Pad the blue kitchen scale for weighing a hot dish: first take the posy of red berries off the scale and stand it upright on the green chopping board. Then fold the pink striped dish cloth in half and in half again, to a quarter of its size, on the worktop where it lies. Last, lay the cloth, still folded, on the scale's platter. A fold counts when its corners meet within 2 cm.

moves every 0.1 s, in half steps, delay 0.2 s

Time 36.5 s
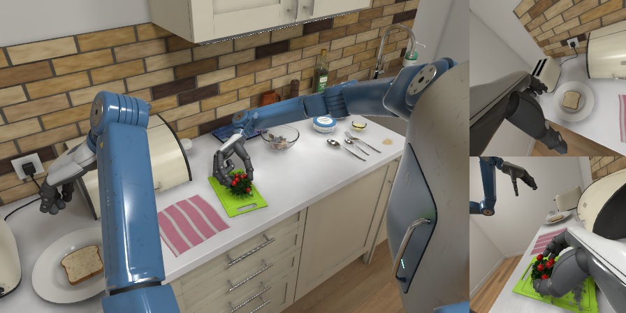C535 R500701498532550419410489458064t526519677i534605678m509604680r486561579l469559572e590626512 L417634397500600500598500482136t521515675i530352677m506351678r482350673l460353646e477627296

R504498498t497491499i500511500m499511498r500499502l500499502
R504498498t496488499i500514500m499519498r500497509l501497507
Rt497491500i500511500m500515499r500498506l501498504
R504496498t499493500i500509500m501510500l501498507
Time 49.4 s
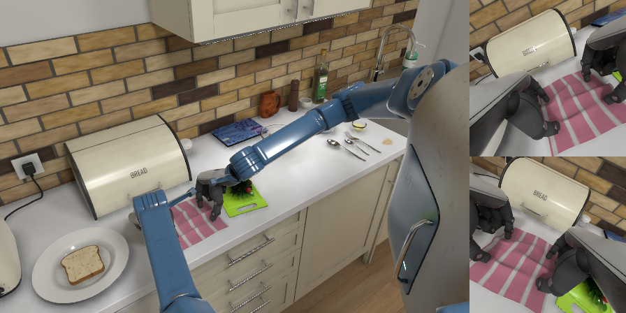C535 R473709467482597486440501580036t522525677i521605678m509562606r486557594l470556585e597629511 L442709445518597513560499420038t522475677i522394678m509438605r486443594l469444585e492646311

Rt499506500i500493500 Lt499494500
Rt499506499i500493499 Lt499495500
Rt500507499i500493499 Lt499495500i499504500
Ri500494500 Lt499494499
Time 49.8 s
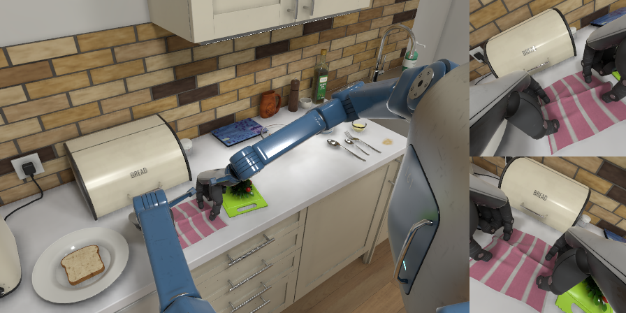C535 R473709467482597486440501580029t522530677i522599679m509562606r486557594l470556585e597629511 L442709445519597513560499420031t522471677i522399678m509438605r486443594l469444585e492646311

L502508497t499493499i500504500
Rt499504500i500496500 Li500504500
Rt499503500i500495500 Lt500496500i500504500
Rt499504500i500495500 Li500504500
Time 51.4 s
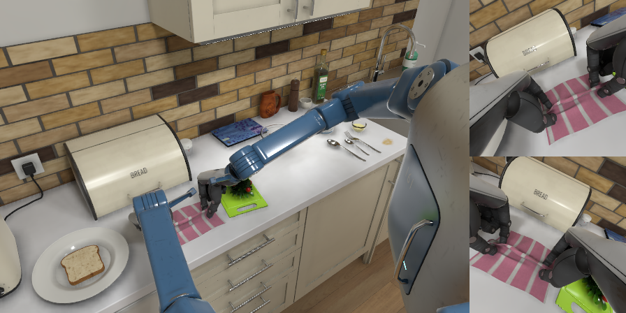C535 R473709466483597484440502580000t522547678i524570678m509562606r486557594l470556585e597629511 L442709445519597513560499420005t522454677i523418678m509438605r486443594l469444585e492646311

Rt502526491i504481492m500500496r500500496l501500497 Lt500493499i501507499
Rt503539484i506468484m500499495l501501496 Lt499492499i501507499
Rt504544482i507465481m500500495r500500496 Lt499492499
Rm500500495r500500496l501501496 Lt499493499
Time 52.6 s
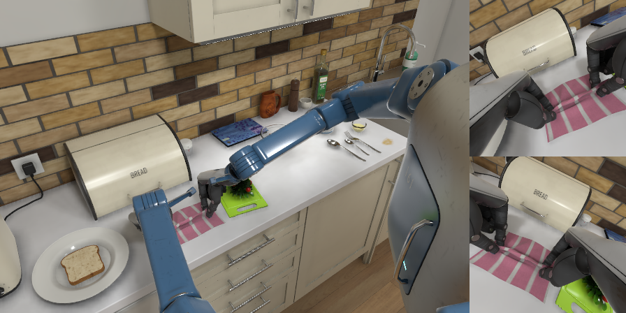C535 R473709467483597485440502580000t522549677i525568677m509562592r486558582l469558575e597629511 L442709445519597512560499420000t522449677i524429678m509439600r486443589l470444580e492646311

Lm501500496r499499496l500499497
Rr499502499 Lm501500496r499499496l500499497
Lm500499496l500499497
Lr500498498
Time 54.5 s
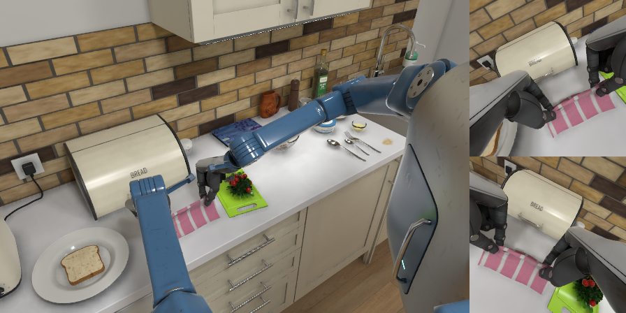C535 R472696469481597488440498580000t522549677i524569677m509565587r486562578l468560571e597624514 L441696446517597515560503420000t522448677i524429678m509436589r486439579l469441572e490643309

R490468510529500521500t502531489i503474488m500500501e495512494 L492468511529500521500t503464486i507532485
R490470515529500521500t503533487i499472485e493508495 L491468516529500521500t503461484i507536482m500500501l501501501
R491476513525500517500t506537485i505467483 L491474513525500517500t504458481i508540479
R493482510520500514500t507540483i507463480 L493482510521500512500r500500501
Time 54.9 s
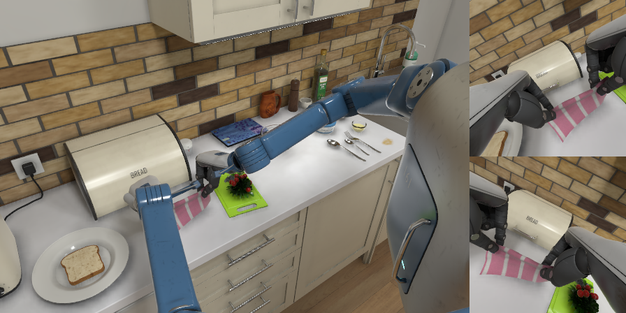C535 R469690472468595506442476578000t519551677i525569677m509564588r486562579l468560572e598625513 L438689450504595532557525422000t522447677i524428678m509436588r486438578l468440571e491647303

R497488505511500508500 L498490503514500508500
L500494500
R501498498502502501500t507536486i507466483 Lt503462484i507536482r499500499
Rt506529489i505473487m500500499r500500499l500500499 Lt502469488i505530487m500500499r499500498l500499499
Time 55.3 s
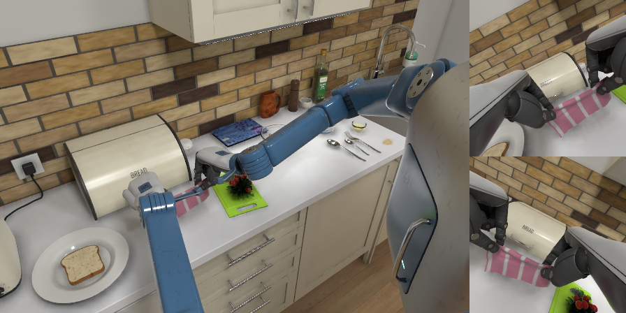C535 R467686475461591516444463574000t518552676i524569677m509564588r486562579l468560572e597626513 L436686452497590543555538425000t522447677i524428678m509435589r486438579l469441572e494652300

Rt505522493i504480492m500501498r500501498 Lt501476492i504523491m500500498r499499498l500499498
Rt505519494i503482493m500500499 Lt501478493i503520492m500500499l500500499
Rm500500501r499500500l501500500 Lr500500501l501501501
Rl501500501 Lm500500501
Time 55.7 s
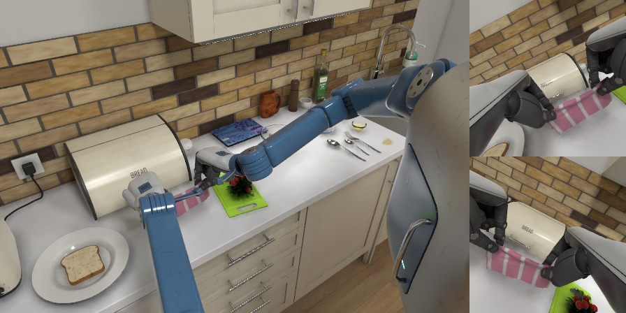C535 R467686475461590517445462574000t518551677i524569677m509565587r486562578l468560571e597627512 L436686452496590544555538426000t523448678i524429678m509435587r485438578l468440571e495652300

L504498498
Rr500500501
hold
L501498498
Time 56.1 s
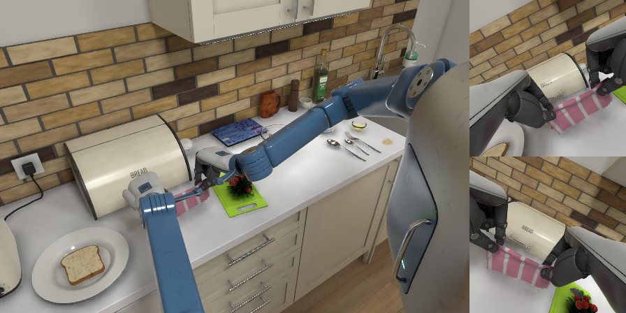C535 R467686475461590517445462574000t518551677i524569677m509565588r485562578l468560572e597627512 L437686452496590544555538426000t522447678i524428678m509435588r485438579l468441572e495652300

hold
hold
hold
Lm500500501
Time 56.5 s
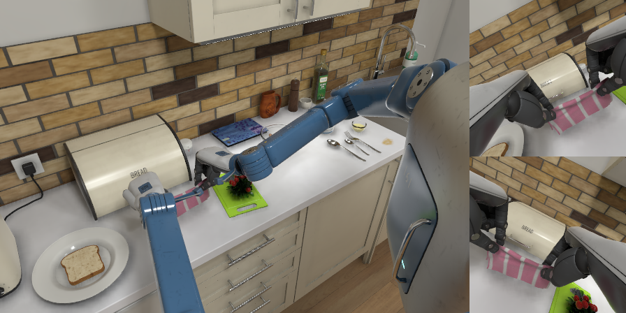C535 R467686475461590517445462574000t518551677i524569677m509565588r485562579l468560572e597627512 L436686453497590544555538426000t522447678i524428678m509435588r485438579l468441572e495652300

hold
hold
R511506484507500505500 L511506484505498503500
R522518469511498508500 L522518469511498508500
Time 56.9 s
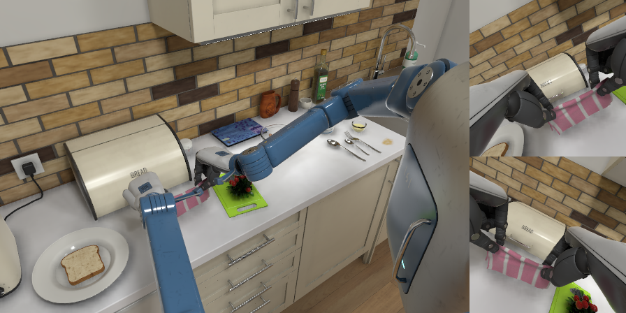C535 R467686475461590517445462574000t518551677i524569677m509565588r485562579l468560572e597627512 L436686453496590544555538426000t522447678i524428678m509435589r485438579l468441572e495652300

R530530457515498510500t505522493i504481492 L530530457515500510500t501476492i504523491
R530530457515500510500t505526491i504477490 L530528457516500511500t502472490i505526489
R529534459t506530489i505473487 L530532460t502468488i505530487
R526534462502500501500t506533487i506470485 L529536462502500501500t502465486i505533484
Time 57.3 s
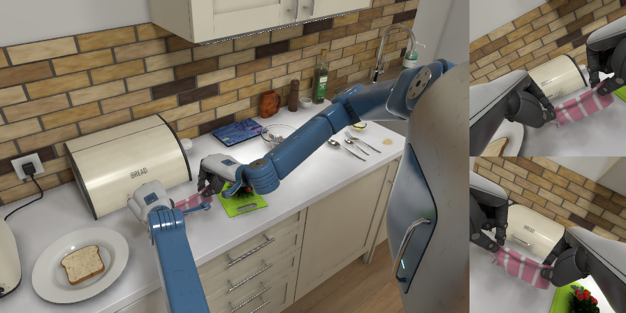C535 R471690470456587523446454571000t518551677i524570677m509565588r485562579l468560572e598631510 L440690447492586550553546429000t523448678i526428678m509435589r485438579l468441572e500659293

R524534466497500498500t506536485i506466482 L524534466495502497500t503461484i507536482
R525534464493500495500t506530489i505472487r500500499 L524534466493502495500t504458481i508540479
R525530464492500494500t505522492i504479491m500500499r500501498l500500499e498516489 L524530466492500494500t503461484i507536482
R525526464492500494500t505519494i503482493r500500499e497514490 L525528464492500494500t503462484
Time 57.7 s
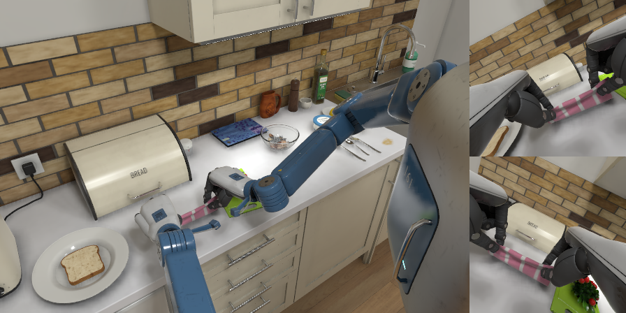C535 R476697463455586524447453570000t518552676i525569677m509565588r485562579l468560572e599638506 L445697440491586551553547429000t522447678i524428678m509435589r485438579l468441572e506665286

R525524464490500493500l501500500e497512490 L526522467490500493500
R524524466490500490500m500500501 L526522467489502492500t504458481i508540479
R521518471490500490500t505522493i504481492r500500501l501500501 L523518470489500492500
R518514474490500493500t505520494i503483493 L517514473490500493500
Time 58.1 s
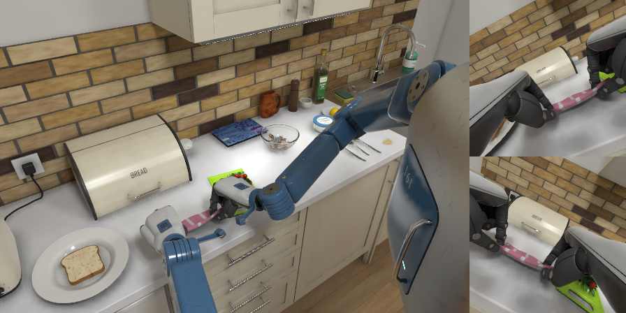C535 R481703456459589518445460573000t518551677i524569677m509565587r486562578l468560571e600641504 L450703434494589546555541427000t522447678i524428678m509435589r485438579l468441572e508667280

R511506484 L511506484495500494500
hold
R502498497 Lt503461483i507537481
L501498498t502468487i506531486m500500498r500500499l500499499
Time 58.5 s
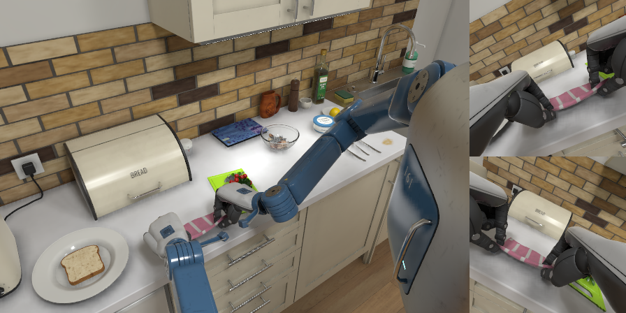C535 R484706452462592514444466575000t518551677i524570677m509565589r486562579l468560572e600643503 L453706429498591541557535425000t522447678i524428678m509435589r485438579l468441572e509667277

Lt501475491i504524490r500499498
Lt501478493i504520492
Lm500500501r499500500
Lt499479493r500501501l501501501
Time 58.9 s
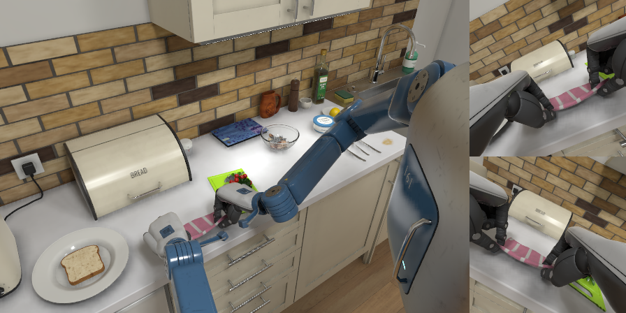C535 R484706451463592513444466575000t518551677i524570677m509565589r486562579l468560572e600643503 L453706429498591541556534425000t523447678i525428678m509435587r486438578l468440571e508666277

Rt504511496i501492497m500499503r500499502l501499502 Lt498488495i497512495m500501504r500501502l501501502
Rt503495499i498516502m500497510r500498504l502497507 Lt497506498i494493499m500503510r501503509l501501506
Rt503482500i497529501m500500511r500497512l501497510 L502496497t498520499i495477500m500501509r500502509l502504511
Rt503478501i498529501m500499512r500498506l500498505 Lt499523500i495472501m499502511r500503511l501502506
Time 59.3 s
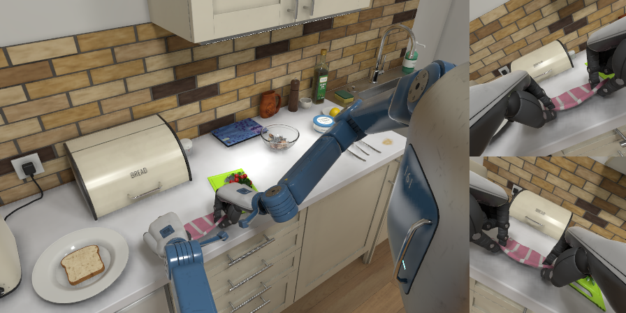C535 R484706451463592513444466575000t518551676i524570678m509564591r486561581l469559573e600643503 L453706429498591541556534425000t523447677i527427678m509436591r486439580l468441573e508666277

Rt500485501i499518499r500500503l500500502 Lt499516500i496477500m499500508l500501503
Rt500495500r500500503l501500502 Li498491499m500500503r500501504l500500502
Rr500500503 Lt500501500m500499502r500500502
Rt500498500r500500503l500500502 Ll501500502
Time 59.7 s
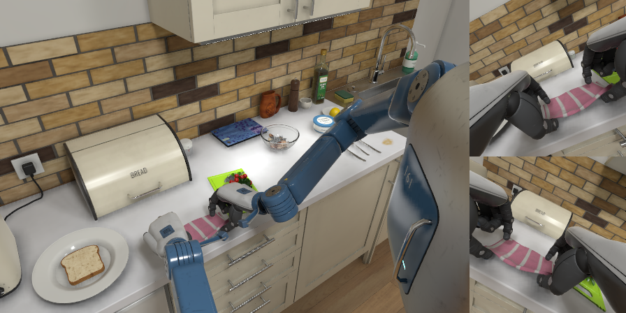C535 R484706451463592513444466575028t522532677i522601678m509562605r486559589l469556581e600642503 L453706429498591541556534425029t521469676i522399678m509438604r486443592l469443581e508666277

Rr500499502l500499502 Lm500500502l501500502
hold
R502498497t500498500r500499502 Ll501501501
hold
R503496495t500497500l501500500 L502496497
R503496495t499497501 L505496493
